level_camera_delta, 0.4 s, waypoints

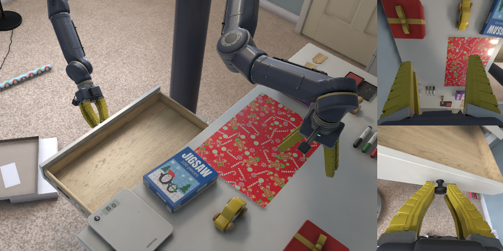R -250 1238 1112, 42 55 -73, -68 -34 -65, 23. L 390 860 686, 0 100 0, -83 0 55, 110. Camera 1265, 6 74 67, 100 -8 0

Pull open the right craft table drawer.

R491503509501500501478 L500500500
